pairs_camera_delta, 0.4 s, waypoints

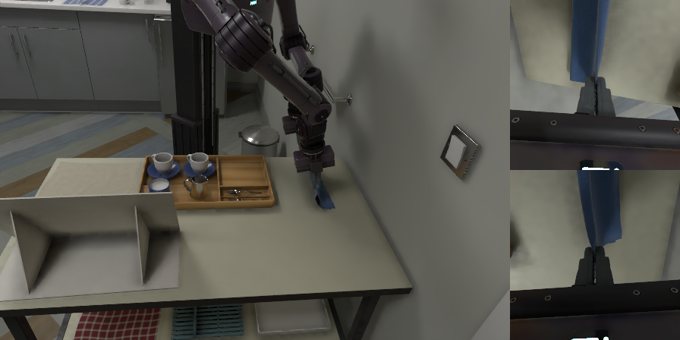R 187 43 1118, 17 79 59, 98 -18 -3, 2. L 168 -84 1291, 17 79 59, -98 19 3, 2. Base. Camera 758, 7 -81 -58

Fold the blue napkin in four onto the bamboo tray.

R: position x=-22 y=+12 z=+6 rotation rx=+0.4 ry=+2.3 rz=-3.1 grip=-1 | L: position x=-22 y=+13 z=+7 rotation rx=+0.4 ry=+1.9 rz=-2.8 grip=-1 | base forward=+0 left=+0 turn_left=+0.0
